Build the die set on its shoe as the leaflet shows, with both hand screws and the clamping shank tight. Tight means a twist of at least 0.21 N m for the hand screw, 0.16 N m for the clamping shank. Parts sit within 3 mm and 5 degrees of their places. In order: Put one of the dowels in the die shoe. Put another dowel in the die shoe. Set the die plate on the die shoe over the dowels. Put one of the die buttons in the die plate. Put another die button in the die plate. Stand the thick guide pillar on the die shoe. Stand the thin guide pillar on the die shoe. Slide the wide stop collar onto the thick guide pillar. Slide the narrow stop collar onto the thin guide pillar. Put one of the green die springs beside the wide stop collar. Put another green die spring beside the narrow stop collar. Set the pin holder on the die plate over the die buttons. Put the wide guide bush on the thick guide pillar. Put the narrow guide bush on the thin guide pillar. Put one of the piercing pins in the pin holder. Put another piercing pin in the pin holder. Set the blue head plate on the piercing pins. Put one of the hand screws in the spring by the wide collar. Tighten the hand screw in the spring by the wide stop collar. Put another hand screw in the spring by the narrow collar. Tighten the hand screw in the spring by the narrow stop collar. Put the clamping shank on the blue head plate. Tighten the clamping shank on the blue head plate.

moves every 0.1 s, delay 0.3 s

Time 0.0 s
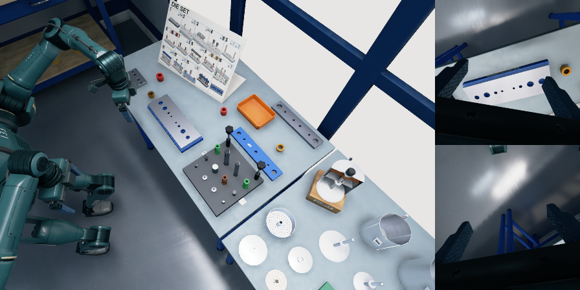C562 R387694309499600500490500599110e378652236 L415698393500600500490500599110e358655441

hold
R500497500 L500497500
R500490500e500491500 L500490500e500491500
R500482500e500482500 L500482500e500482500
R500477500e500477500 L500477500e500477500
R500476500e500477500 L500476500e500477500
R500478500e500478500 L500478500e500478500
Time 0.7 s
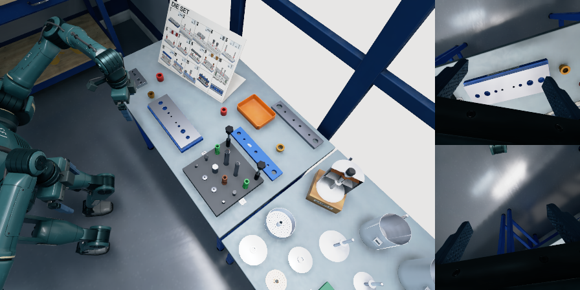C562 R387691309499600500490500599110e378651236 L415695393500600500490500599110e358654441

R500483500e500480500 L500483500e500480501
R500492500
hold
hold
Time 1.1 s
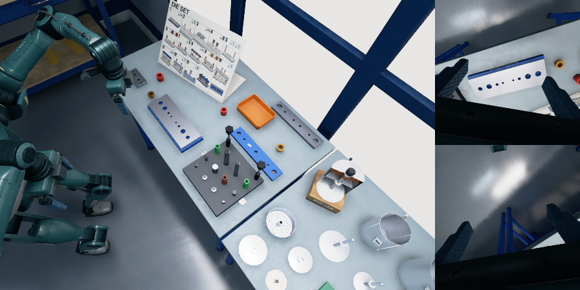C562 R387682309499600500490500599110e378641236 L415685393500600500490500600110e358644441

hold
hold
R502501493500500500460 L497501498500504500460
R506503484500500500460 L495504496500510500460
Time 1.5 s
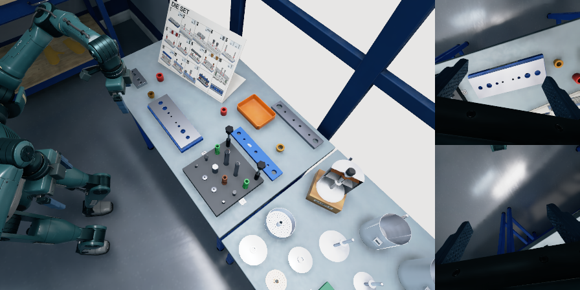C562 R387681309499600500490500599110e378638236 L415685393500600500490500599110e358641441

R511506470500500500460 L491508493500519500460
R516509458500500500464 L487512491500527500460
R520511448e476522463 L483516489500533500460
R522512442e471521464 L481518487500538500460
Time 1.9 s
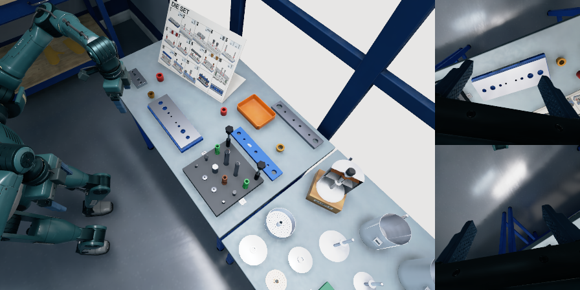C562 R389681305499600500489500599093e377640233 L414686392500600500500500600092e358642441

R522513440 L479519486500540500460
R522513440 L478521484500540500467e500508504
R523513440 L477522484500539500500e501507502
R523513441 L476522484500539500500e502509502
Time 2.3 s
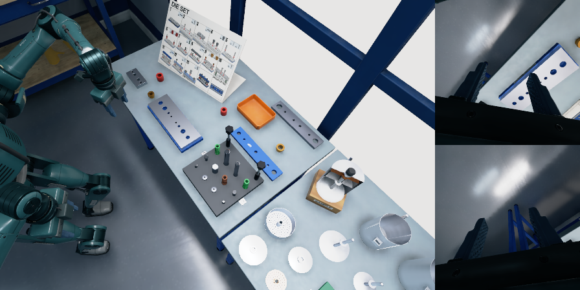C562 R397686282499600500489500599061e367649219 L406693387500600500550500587056e358646444

R521512444 L476522484500540500500e504511500
R518510451499500499500 L478522485500540500500e505510498
R514507465 L479520486500539501500
R509504479 L480519486500539500500
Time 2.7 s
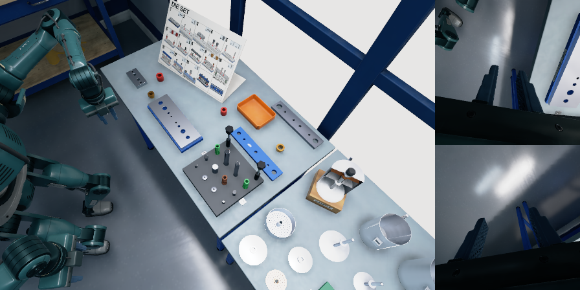C562 R407692257499600501489499599061e356658208 L396702380500600500590500544027e358650445

R505502491 L482517488500536500500
L485515490500531500500
R500500500 L489510492500522500500
L493506495500513500500
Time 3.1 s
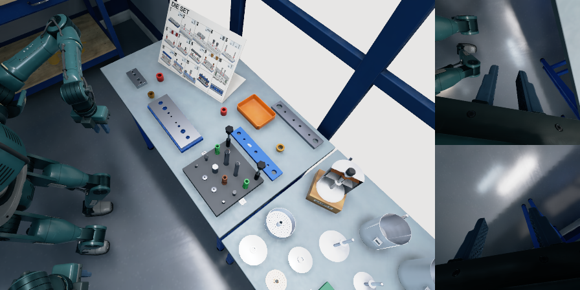C562 R412695243499600500489500599061e351662206 L387711374500600500599500487027e360654444

R500499500 L496503498500506500500
hold
hold
hold
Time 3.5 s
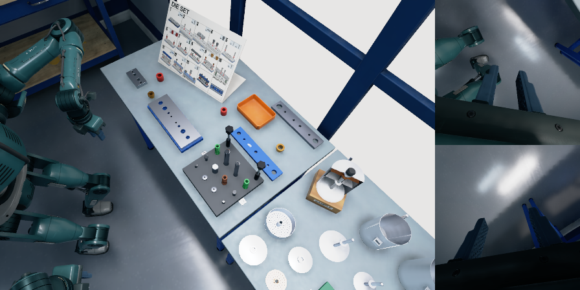C562 R412695243499600500489500599061e351662205 L383715371500600500591500459027e362657443

B501499501
B503497503
B507493506
B511489510
L501500499 B515485513
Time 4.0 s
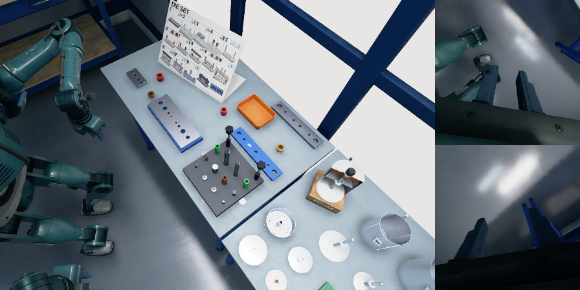C562 R412695243499600500489500599061e351662205 L383715371500600500591500459027e362657443

B518482516
B522479519
B525476522
B528473525
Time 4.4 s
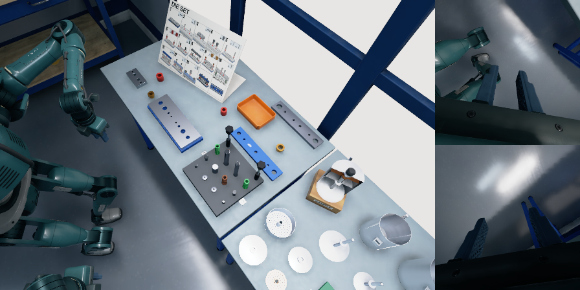C562 R421695242499600500486500599061e359662203 L387715369501600500593499462027e364657441

B531470527
B533468529
B535467531
B537465533
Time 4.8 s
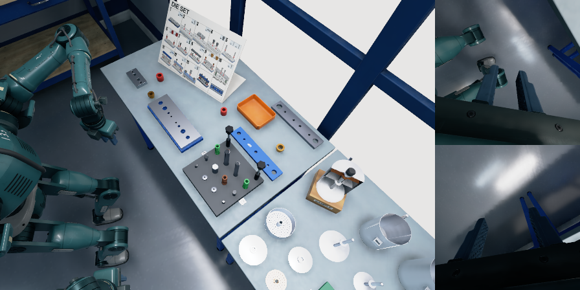C562 R439695241499600500479500598061e379662198 L397715365501600500595499469027e368657436

B538464534
B539463534
B540462535
B540462535
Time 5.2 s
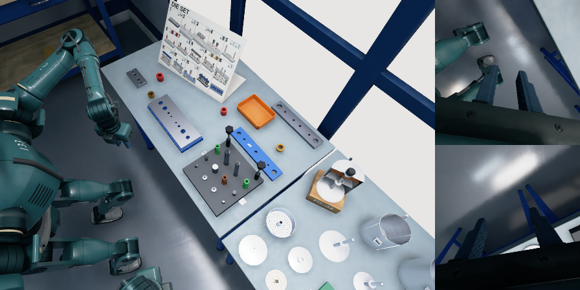C562 R464695242499600500470500595061e408662194 L410715361501600500597500478027e375657430

B540462535
B539463534
B538464533
B537464532
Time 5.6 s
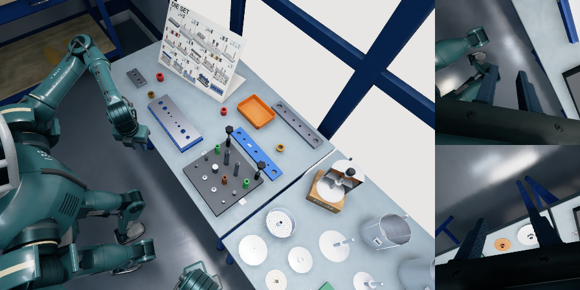C562 R492695246499600500460500592061e441662192 L426715359500600500599500488027e384657423

B535466531
B533468529
B530471527
B528473525
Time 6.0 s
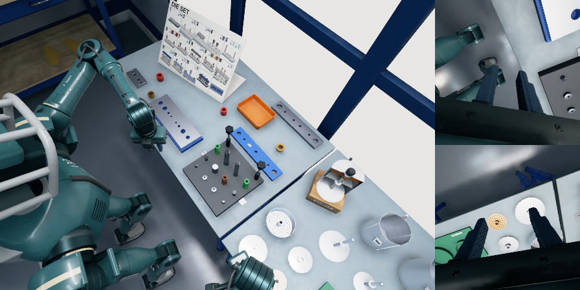C562 R517695251499600499451500587061e472662193 L441715358500600500600500498027e393657417

B525476522
B522479519
B518482516
B515485514
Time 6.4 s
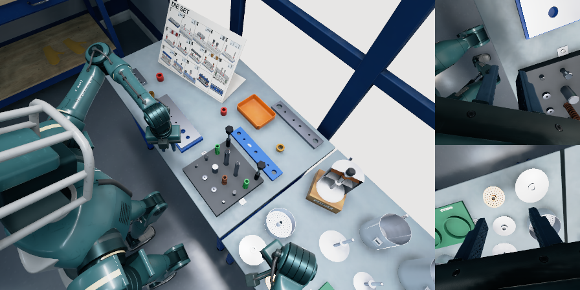C562 R537695258499600499445500583061e498662196 L453715358500600500600500506027e400657413

B511489511
B507493507
hold
hold
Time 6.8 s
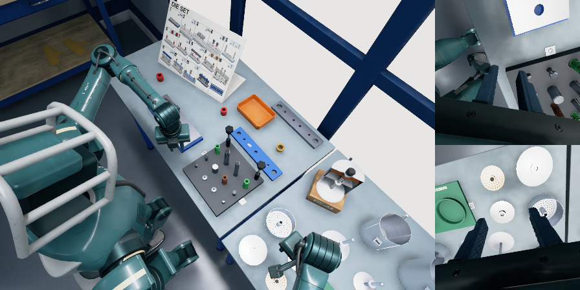C562 R549695263499600499441500581061e514662199 L459715358500600500599500511027e405657411

hold
hold
hold
L504503498
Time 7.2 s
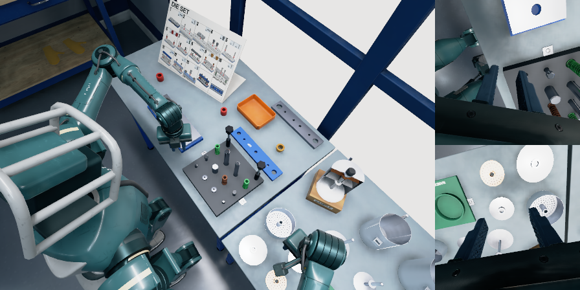C562 R550695264500600499440500580061e517662200 L460715359500600500599500511027e406657411

L508506495
L516514490
L523520486
L526524484500501500500
L524523485
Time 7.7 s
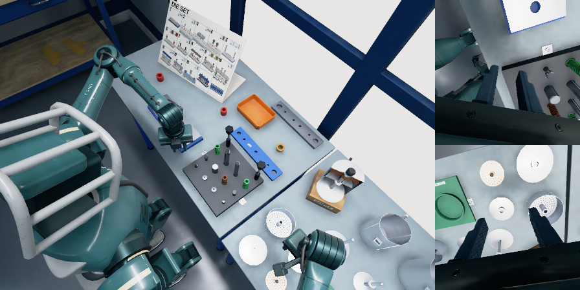C562 R550695264500600499440500580061e517662200 L462716358500600500599500511027e408658410

L518517489
L511510494
L505505497
hold
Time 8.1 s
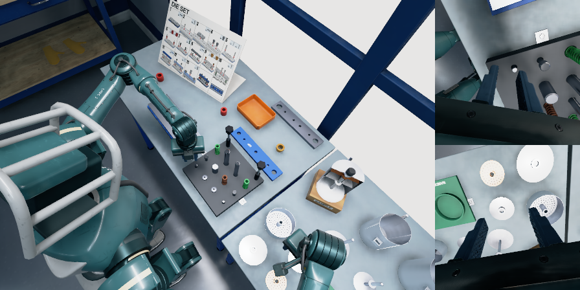C562 R550695264500600499440500580061e517662200 L472725351500600500599500510027e421662406

hold
hold
L501507500
L501514501
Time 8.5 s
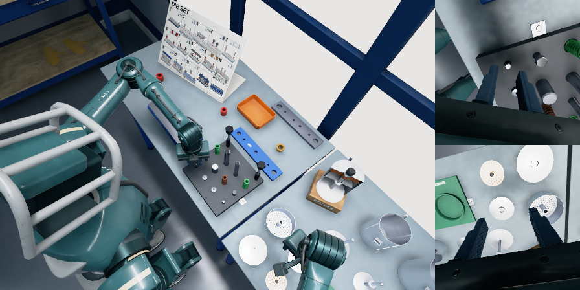C562 R550695264500600499440500580061e517662200 L475728350500600500599500510027e424664404

L500517501
L500516500e502504499
L500511500
L500506500
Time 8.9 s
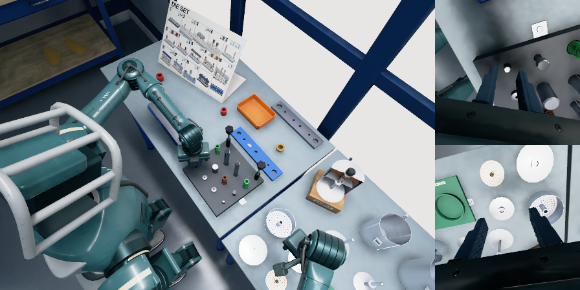C562 R550695264500600499440500580061e517662200 L475732350500600500599500510027e424666404

L500503500
hold
hold
L500500500500500500472
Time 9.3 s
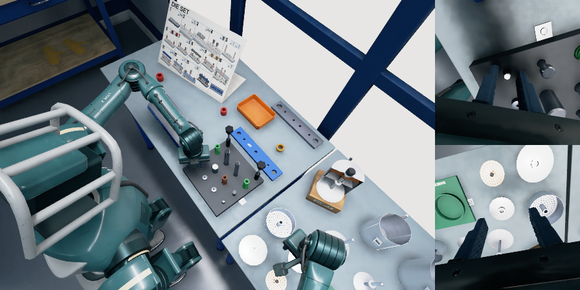C562 R550695264500600499440500580061e517662200 L475736350500600500599500510027e425667404

hold
hold
hold
hold
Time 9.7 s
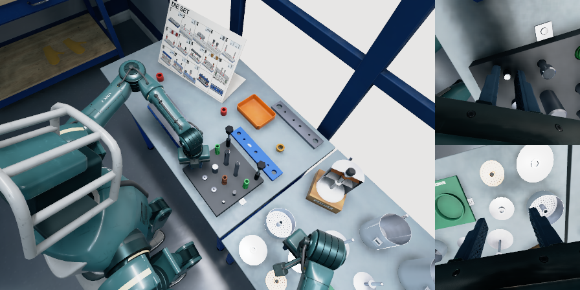C562 R550695264500600499440500580061e517662200 L475736350500600500599500510018e425667404

hold
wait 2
L500493500
L500486500
L500478500
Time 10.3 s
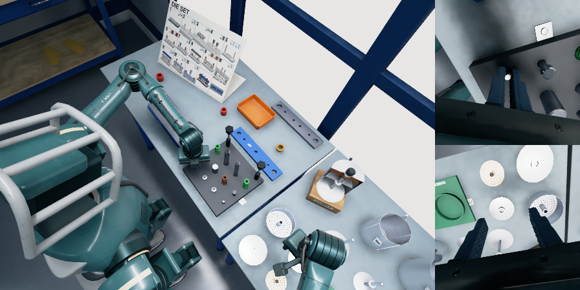C562 R550695264500600499440500580061e517662200 L475736350500600500599500510008e425667404

L499474502
L494475512500497501500
L487479525500494501500
L480484538500491500500
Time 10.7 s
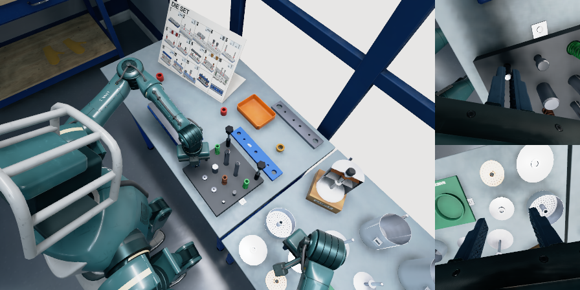C562 R550695264500600499440500580061e517662200 L475729350501600500599499510008e424665404

L475489548500488500500e450496518
L473493553500487500500e445499516
L472496555500488500500e446503511
L472501554500488501500e449506507
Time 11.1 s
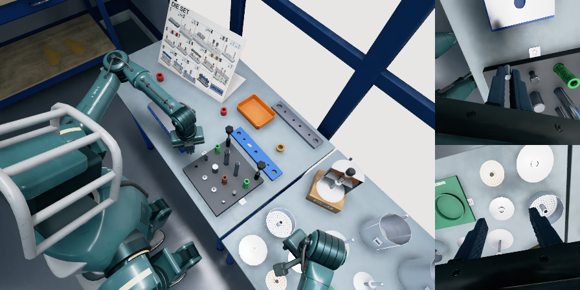C562 R550695264500600500440500580061e517662200 L468721365500600500597500523008e408661411

L472503554500488501500e452507503
L472505554501488500500e454508500
L473507554501488500500e458509498
L475509548500488501500e468506496
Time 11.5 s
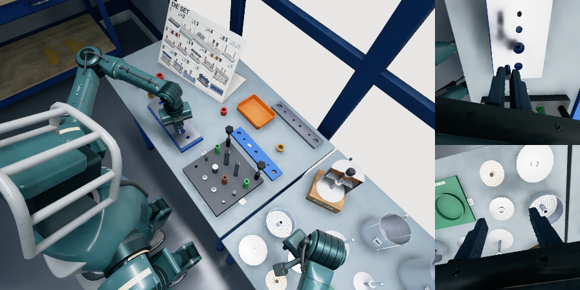C562 R550695264500600500440500580061e517662200 L457720385500600499592500538008e390662414

L479509541500489501500
L486507528501493500500
L491505518501496500500
L496503508
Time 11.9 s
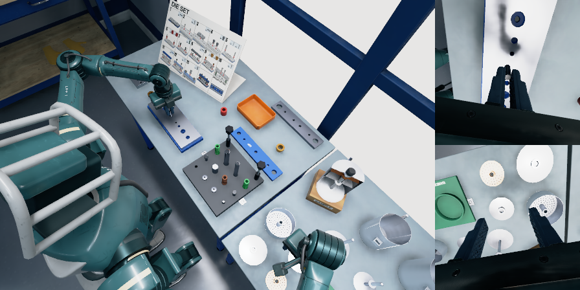C562 R550695264500600499440500580061e517662200 L446724407500600499584501554008e372665413

hold
hold
hold
L500501500
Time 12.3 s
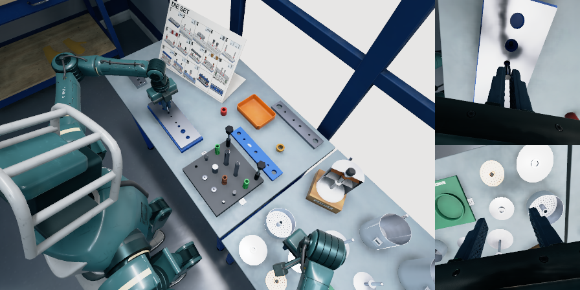C562 R550695264500600499440500580061e517662200 L443725414500600500581500559008e367667412

L500503500
L500504499
L500505499
L500505500
L500505500
L500505500
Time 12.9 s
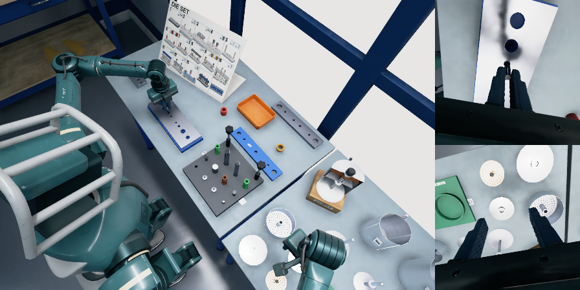C562 R550695264500600499440500580061e517662200 L443726413500600500581500559008e368667412

L500505499
L500504500
L500504500
L500504500
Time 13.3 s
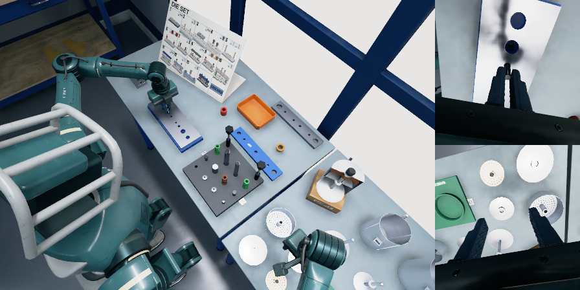C562 R550695264500600499440500580061e517662200 L443728413500600500581500559008e368668412

L500504500
L500504500
L500504500
L500505500
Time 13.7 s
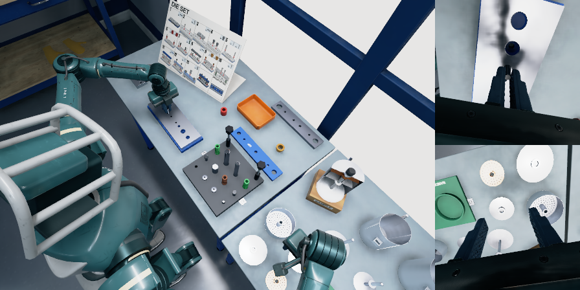C562 R550695264500600499440500580061e517662200 L443730413500600500581500559008e368668412

L500505500
L500504500
L500504500
L500504500
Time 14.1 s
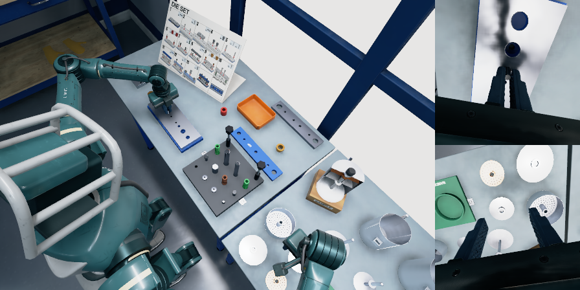C562 R550695264500600499440500580061e517662200 L443732413500600500581500558008e368669412

hold
hold
L500500500
hold
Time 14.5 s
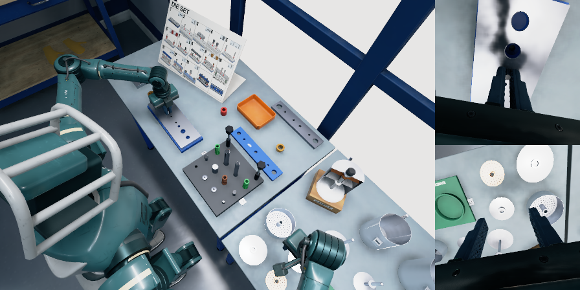C562 R550695263500600500440500580061e517662200 L443733413500600500581500559008e368669412

hold
hold
L500501500500500500514
hold
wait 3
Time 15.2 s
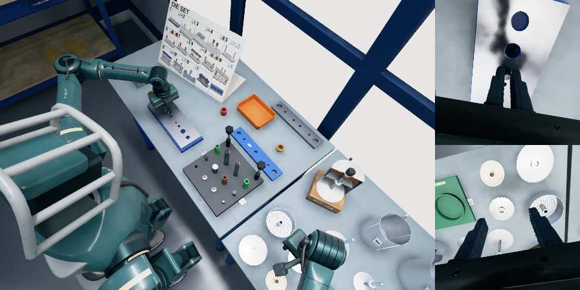C562 R550695264500600499440500580061e517662200 L443733413500600500581500558014e368669412

hold
L500494500
L500488499500500500506
L502482496
L506480490500502500500
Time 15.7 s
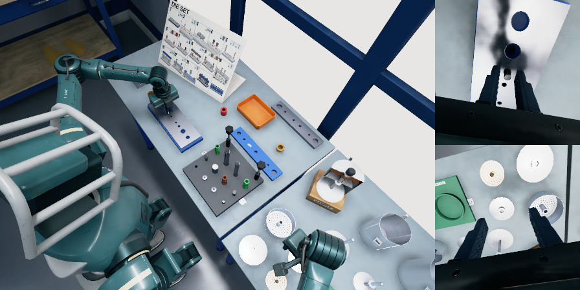C562 R550695264500600499440500580061e517662200 L443733413500600500581500559022e368669412

L515480476500504500500
L523481462500506500500
L528484453500508500500e534488504
L531487449500509500500e543486502
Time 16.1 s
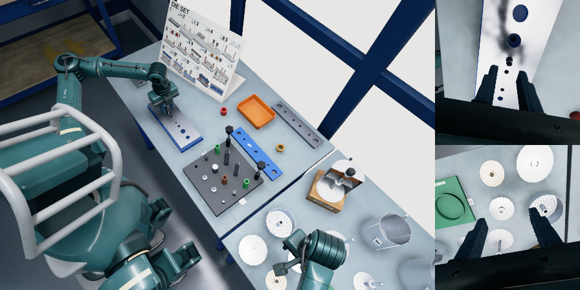C562 R550695264500600499440500580061e517662200 L446725408500600500583500556028e370667413

L532489447500509500500e547487500
L532491446499509500500e552491496
L532493446499508500500e554492492
L532494446499507500500e554492488
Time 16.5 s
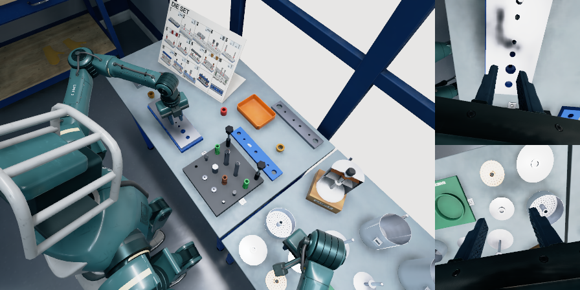C562 R550695264500600499440500580061e517662200 L457719390500600501588500547028e383663414

L532495446500507499500e554491483
L531496446500507499500e553491478
L532497446500507500500
L532499446499507500500
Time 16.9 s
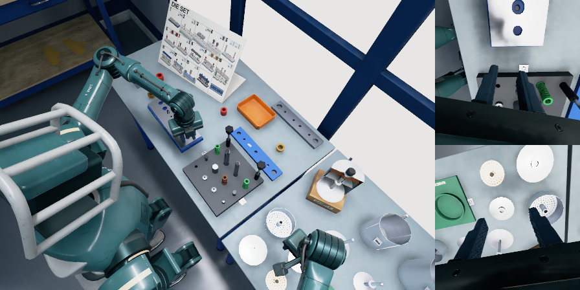C562 R550695264500600499440500580061e517662200 L472716364500600500594500535028e412658409

L532502446499508500500
L532505446499508499500e545502462
L532509447500508499500e542503458
L530513449500508499500e538506456
